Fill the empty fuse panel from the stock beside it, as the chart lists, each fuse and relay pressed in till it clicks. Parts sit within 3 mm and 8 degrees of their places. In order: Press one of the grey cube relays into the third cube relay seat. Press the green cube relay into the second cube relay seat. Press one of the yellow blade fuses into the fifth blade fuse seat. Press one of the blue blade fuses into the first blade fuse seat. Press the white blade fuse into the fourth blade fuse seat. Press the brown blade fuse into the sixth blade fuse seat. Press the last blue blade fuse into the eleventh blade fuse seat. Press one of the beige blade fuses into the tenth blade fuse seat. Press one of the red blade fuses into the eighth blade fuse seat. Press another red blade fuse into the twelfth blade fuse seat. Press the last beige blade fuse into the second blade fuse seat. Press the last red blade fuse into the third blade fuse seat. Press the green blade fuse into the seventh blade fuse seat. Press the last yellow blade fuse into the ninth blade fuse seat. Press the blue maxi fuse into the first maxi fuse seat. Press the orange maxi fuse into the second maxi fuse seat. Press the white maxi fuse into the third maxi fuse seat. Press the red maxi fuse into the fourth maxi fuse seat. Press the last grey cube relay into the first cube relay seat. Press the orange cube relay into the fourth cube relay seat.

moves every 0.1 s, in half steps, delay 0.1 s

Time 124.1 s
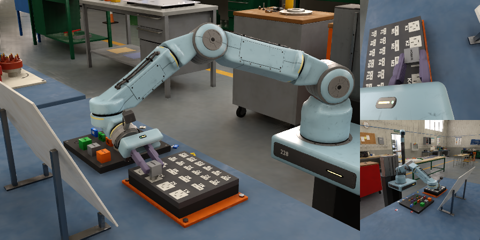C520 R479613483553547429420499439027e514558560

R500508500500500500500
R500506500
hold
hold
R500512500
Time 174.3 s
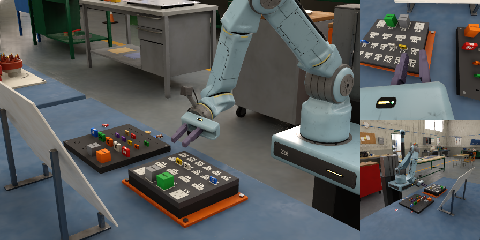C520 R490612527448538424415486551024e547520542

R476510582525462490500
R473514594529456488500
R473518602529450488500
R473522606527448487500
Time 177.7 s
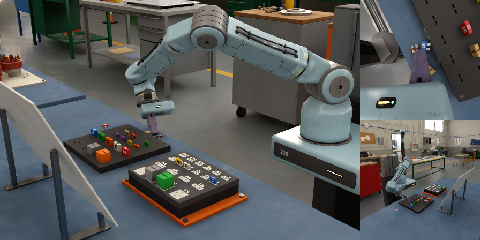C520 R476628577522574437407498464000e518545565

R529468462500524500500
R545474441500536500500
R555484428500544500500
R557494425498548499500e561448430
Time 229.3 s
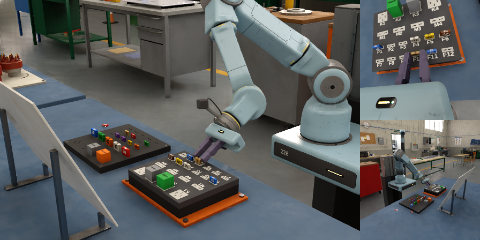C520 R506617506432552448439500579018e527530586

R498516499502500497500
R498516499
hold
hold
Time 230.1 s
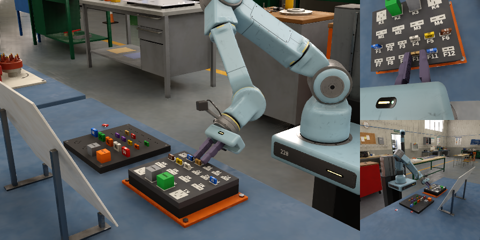C520 R506618506433554448439500579018e527530585

hold
R500500500500500500510
R500500500500500500508
hold
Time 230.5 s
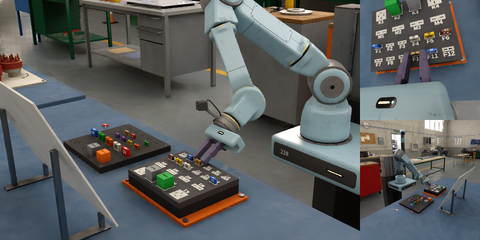C520 R506618506433554448439500579026e527530585

R500500500
R500494500
R499482502
R490472512500498500500
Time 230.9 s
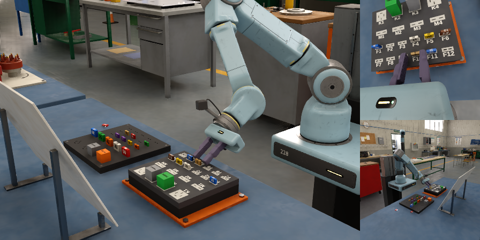C520 R506615507433554448439500579026e528528586

R474474533500496500500
R455482559500492500500
R437488583500486500500
R429496597501484498500
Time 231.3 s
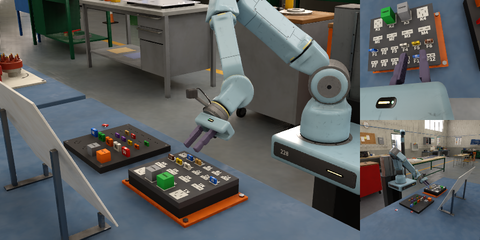C520 R497611518437554444434500575026e533525602

R423502603501484498500
R424504601500484500500
R423506603500484500500
R425508599500486500500
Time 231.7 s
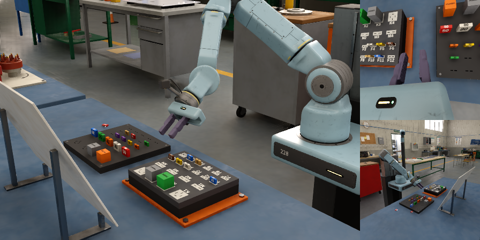C520 R480612540444554438426500567026e538532628

R422510600501486498500
R423512603499484497500
R425514599498484499500
R426514597500486500500
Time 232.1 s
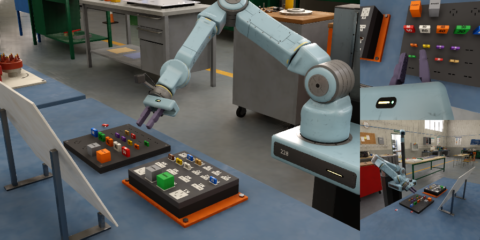C520 R461614564453555431418500557026e540548645

R426516597501486498500
R426518597501484498500e486578526
R422520600501484498500e477582514
R428522594501486498500
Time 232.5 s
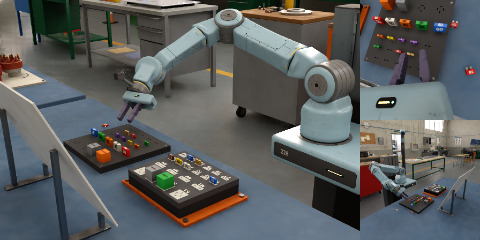C520 R446618583460555427412501548026e537565652

R437520581500488500500
R445520567500490500500
R453520558501492498500
R466518542501494498500
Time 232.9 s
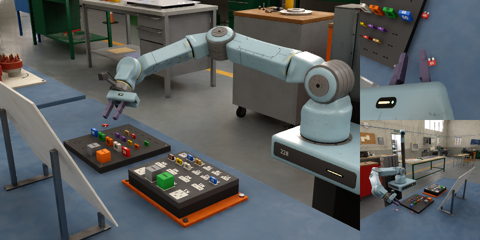C520 R433622600468556423408501540026e530576647

R479516525
R487514513500498500500
R494508506
hold
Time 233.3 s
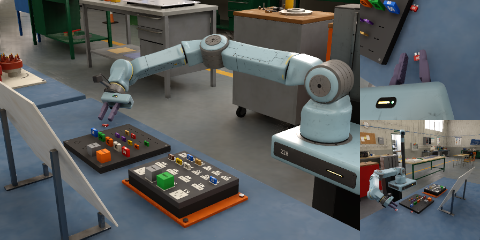C520 R430625603469556423408501538026e526581643

hold
R502504504501502503500
R503506507
R503506507499502502500
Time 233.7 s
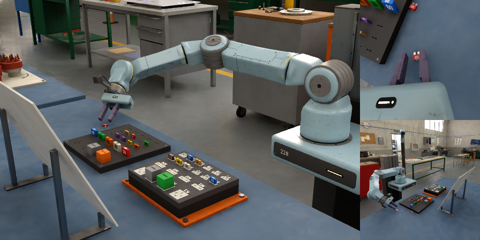C520 R431625604467555423408500539026e527581644

R501508503
R501514503
R500516500
R501514498
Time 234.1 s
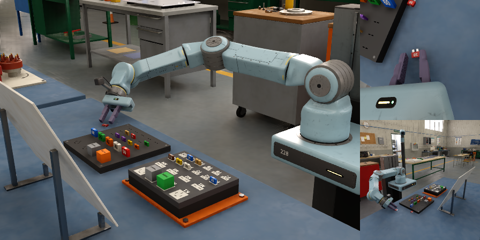C520 R431628604467555423408500540026e527582645

R503508499
hold
hold
R500502500500500500474
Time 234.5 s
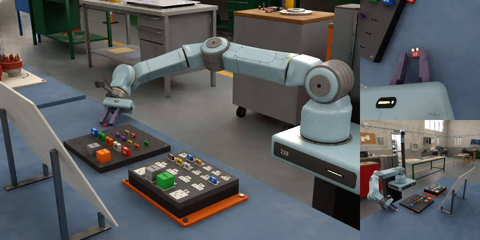C520 R431629604467555423408500540026e527583645

hold
hold
hold
hold
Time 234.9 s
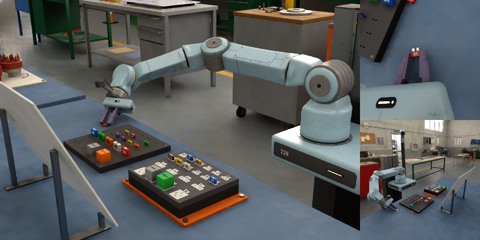C520 R431629604467555423408500540018e527583645

hold
R500500500
R500494500
R501484498502500501500e504494505
R511470483506496509500
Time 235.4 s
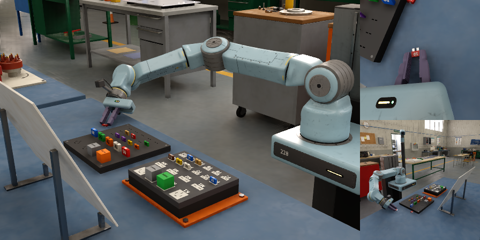C520 R431628604467555423408500540018e528582646

R523462467511490516500
R542458446519480526500
R554460430525474535500
R561468420529472540500e534440517
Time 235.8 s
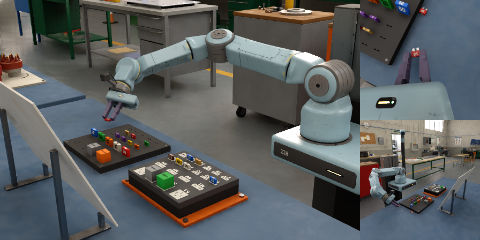C520 R438620595466558426406481529018e534571650

R564472415531470541500e528442508
R565476413532468539500
R568478413534466540500
R567482414533466538500
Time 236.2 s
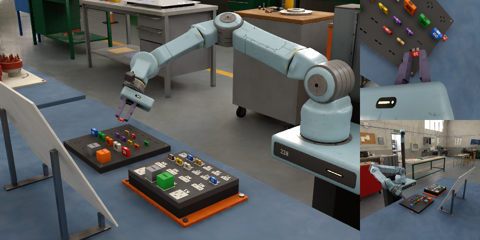C520 R454614575462564433416446495018e539556650

R567482414534464536500
R565484413534464536500
R566486412534464536500
R565488413533464533500
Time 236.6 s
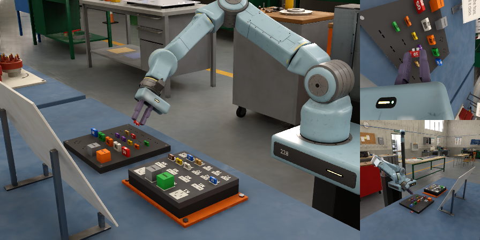C520 R467611558461568439437431464018e540536636

R565490413534462531500
R563490417533464530500
R557492425531468527500
R554494430529468525500
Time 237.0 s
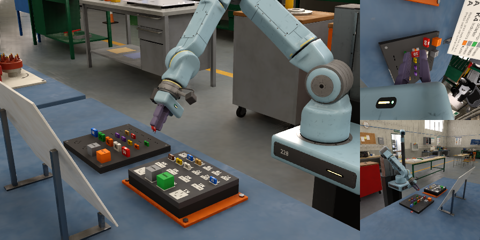C520 R483609538459574446472434431018e544516609

R548496436528470523500
R546496439528472520500
R545496441526474519500e536466399
R544496443523474520500e537476412
